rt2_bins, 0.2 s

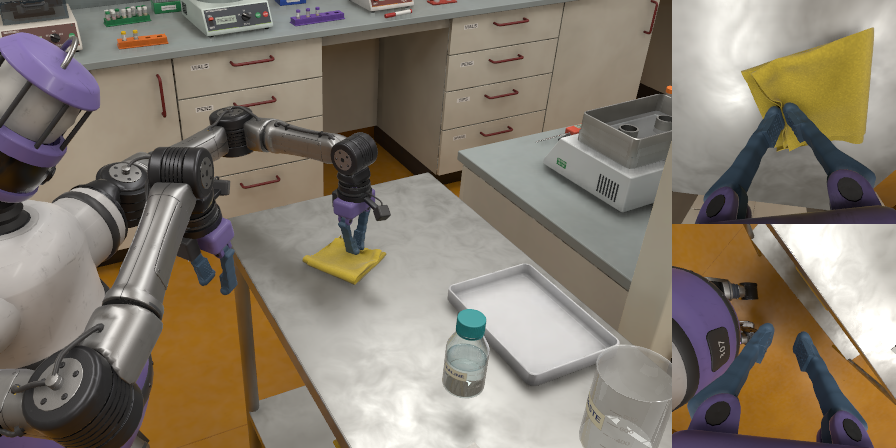R 331 96 195, 3 22 -98, 98 -19 -1, 26. L 418 495 19, 3 -2 -100, -27 -96 1, 2. Camera 801 -643 842, -29 79 -54, 94 35 0

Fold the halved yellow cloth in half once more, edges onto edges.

0 128 128 128 128 128 128 188 129 130 135 105 135 127 254
